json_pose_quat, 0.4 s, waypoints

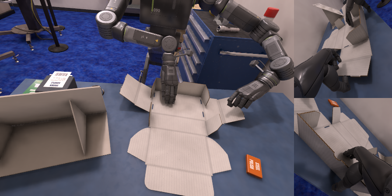R 444 125 17, -1 0 -100, 94 34 -1, 96, tips 15 -9 123, 21 105 125, 4 107 125, -13 107 122, -28 104 102. L 474 420 43, 15 -6 -99, -51 85 -13, 29, tips 16 -17 107, 16 -77 107, 6 -44 75, -10 -40 66, -21 -39 59. Base. Camera 1017 109 503, -72 -11 -69, -23 97 8
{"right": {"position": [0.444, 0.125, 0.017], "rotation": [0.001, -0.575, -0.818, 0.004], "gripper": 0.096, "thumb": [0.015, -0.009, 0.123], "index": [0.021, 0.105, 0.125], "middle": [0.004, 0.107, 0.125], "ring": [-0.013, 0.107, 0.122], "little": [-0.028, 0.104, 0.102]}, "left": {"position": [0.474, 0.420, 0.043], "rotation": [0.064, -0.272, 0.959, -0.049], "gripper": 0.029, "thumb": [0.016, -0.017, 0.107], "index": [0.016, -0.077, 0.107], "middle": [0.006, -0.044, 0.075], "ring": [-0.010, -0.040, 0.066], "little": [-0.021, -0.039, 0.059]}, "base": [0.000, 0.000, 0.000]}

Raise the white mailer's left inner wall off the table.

{"right": {"position": [0.436, 0.120, -0.001], "rotation": [0.025, -0.575, -0.817, 0.036], "gripper": 0.084, "thumb": [0.015, -0.007, 0.123], "index": [0.021, 0.107, 0.124], "middle": [0.005, 0.084, 0.127], "little": [-0.028, 0.103, 0.103]}, "left": {"position": [0.473, 0.442, 0.009], "rotation": [0.063, -0.273, 0.959, -0.051], "gripper": 0.027, "thumb": [0.017, -0.018, 0.106], "ring": [-0.010, -0.040, 0.067]}}
